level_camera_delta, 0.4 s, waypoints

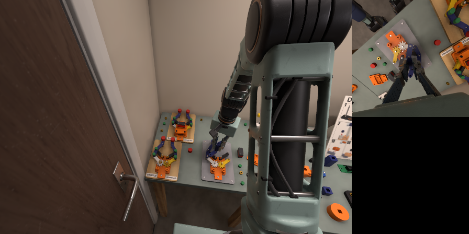R 189 641 428, 0 100 0, -88 0 47, 14. Base. Camera 1537, 0 73 69, 100 0 0

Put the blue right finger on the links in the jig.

R524499510500450500495 B500500500
